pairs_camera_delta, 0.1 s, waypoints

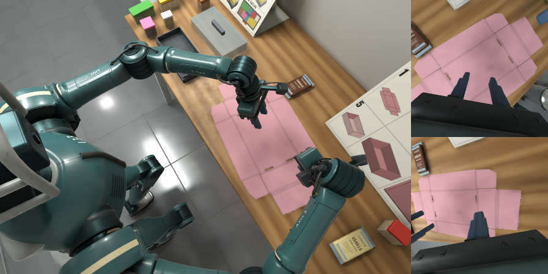R 276 86 658, 7 3 100, 55 83 -7, 0. L 173 -59 735, 40 48 78, -41 85 -31, 44. Base. Camera 1579, -5 -36 -93

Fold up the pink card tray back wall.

R: position x=+10 y=+6 z=+22 rotation rx=+0.3 ry=+0.1 rz=-0.1 grip=+1 | L: position x=+3 y=+2 z=+19 rotation rx=+0.0 ry=+0.0 rz=+0.0 | base forward=+0 left=+0 turn_left=+0.0
